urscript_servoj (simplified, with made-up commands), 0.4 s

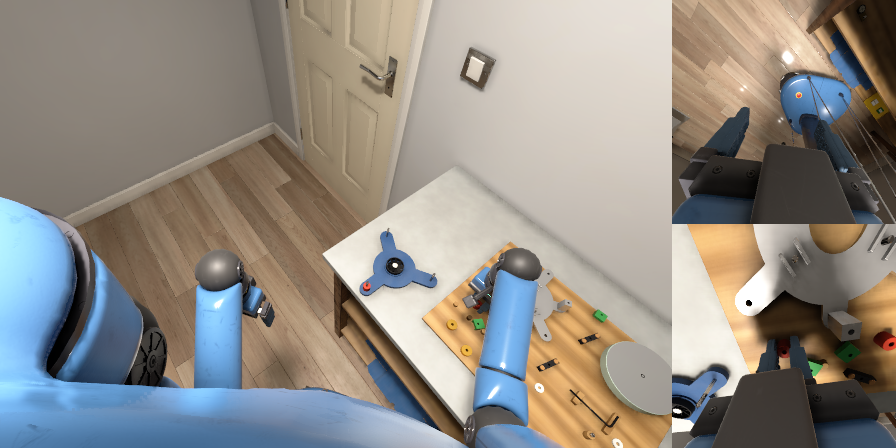R joints 4 9 91 0 -99 29, 490 -243 25, 0 0 -100, -55 -84 0, 19. L joints 21 -23 137 0 -114 -21, 264 287 110, 0 0 -100, 0 -100 0, 94. Torso joints 783. Base. Camera 98 22 836, 53 17 -83, 31 -95 0
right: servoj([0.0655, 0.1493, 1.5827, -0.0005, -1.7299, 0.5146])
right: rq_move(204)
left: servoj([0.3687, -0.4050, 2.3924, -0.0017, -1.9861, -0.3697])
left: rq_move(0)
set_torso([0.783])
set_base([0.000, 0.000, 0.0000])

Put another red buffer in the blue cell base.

right: servoj([0.0532, 0.1565, 1.6264, -0.0007, -1.7805, 0.5268])
right: rq_move(254)
left: servoj([0.3699, -0.4050, 2.3921, -0.0015, -1.9859, -0.3708])
set_base([0.000, 0.000, 0.0001])
